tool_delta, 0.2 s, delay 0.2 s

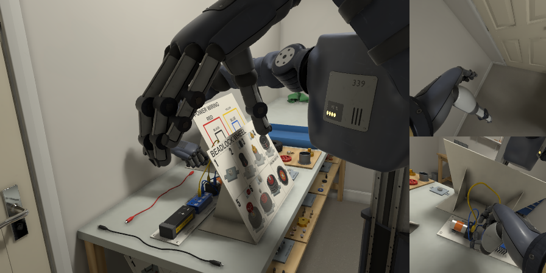R -40 491 1165, 37 91 18, 84 -25 -48, 12, tips 17 28 107, 17 66 107, 7 43 74, -10 41 66, -21 39 60. L 2 98 311, 0 100 0, 89 0 45, 96, tips 15 12 123, 21 -106 124, 4 -106 125, -13 -107 122, -28 -104 102. Camera 600, -1 31 95, 100 4 0

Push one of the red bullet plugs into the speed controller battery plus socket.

R509491499510502465500t500500499i499499500m500500500r500500500l500500499 L500500500500500500500
